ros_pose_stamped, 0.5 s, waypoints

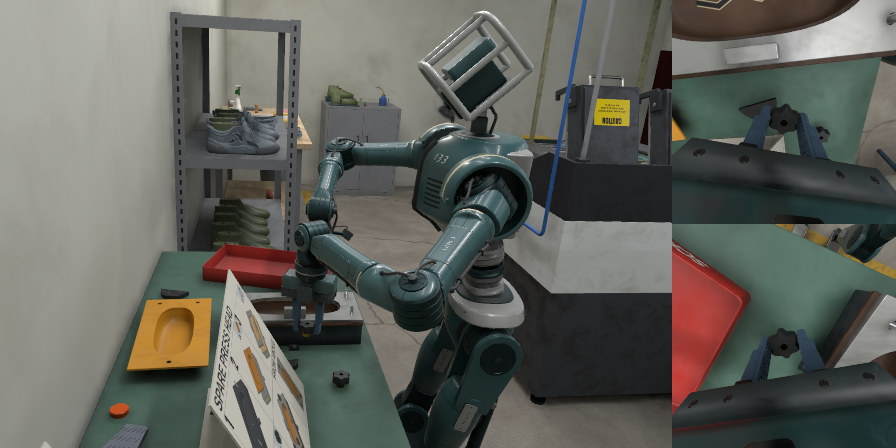R 391 -59 64, 0 -1 -100, -64 77 -1, 36. L 404 227 92, 2 0 -100, -98 21 -2, 36. Base. Camera 379 1345 697, -2 -95 -31, -100 0 6
right_pose: {position: {x: 0.3913, y: -0.0585, z: 0.0638}, orientation: {x: -0.339, y: 0.941, z: -0.005, w: 0.000}}
right_gripper: {position: 0.0358}
left_pose: {position: {x: 0.4037, y: 0.2270, z: 0.0918}, orientation: {x: -0.630, y: 0.776, z: -0.005, w: 0.006}}
left_gripper: {position: 0.0358}
base: {forward: 0.0000, left: 0.0000, turn_left: 0.000}

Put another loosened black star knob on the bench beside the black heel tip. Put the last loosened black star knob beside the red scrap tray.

right_pose: {position: {x: 0.3954, y: -0.0642, z: 0.0183}, orientation: {x: -0.310, y: 0.951, z: -0.005, w: 0.000}}
right_gripper: {position: 0.0000}
left_pose: {position: {x: 0.3732, y: 0.2469, z: 0.0232}, orientation: {x: -0.623, y: 0.782, z: -0.002, w: 0.002}}
left_gripper: {position: 0.0000}
